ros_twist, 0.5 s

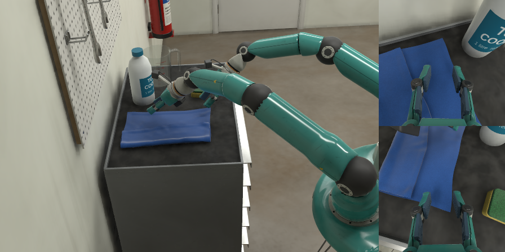R 701 106 1018, 34 58 -74, 87 -50 0, 42. L 811 266 1025, 70 24 -67, 36 -93 5, 42. Camera -274 1101 1945, 59 -54 -60, -71 -70 -6

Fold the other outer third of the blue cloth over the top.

right_twist: {linear: {x: 0.001, y: 0.001, z: -0.024}, angular: {x: -0.03, y: 0.03, z: 0.00}}
right_gripper: {position: 0.042}
left_twist: {linear: {x: 0.101, y: 0.040, z: -0.040}, angular: {x: 0.18, y: -0.28, z: -0.18}}
left_gripper: {position: 0.042}
